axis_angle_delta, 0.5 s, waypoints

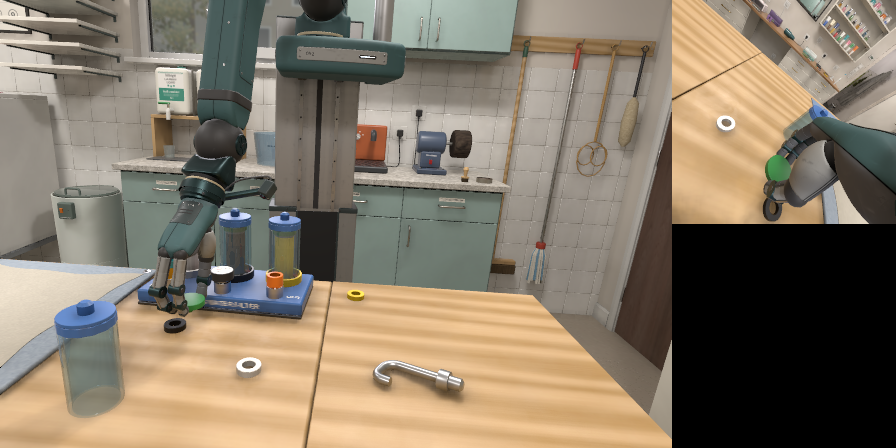R 607 -188 66, -1 0 -100, 94 -35 -1, 34, tips 15 22 124, 21 71 125, 4 71 125. Base. Camera 1137 -35 325, -96 9 -26, 8 100 5

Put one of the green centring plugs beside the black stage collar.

position: 1.5 0.6 -4.5; rotation: -0.17 -0.39 0.91 1.1; gripper: 2.0; thumb: 0.1 0.9 -0.2; index: 0.0 -0.8 -0.2; middle: 0.0 -0.3 -0.1
base: 0.0 0.0 0.0
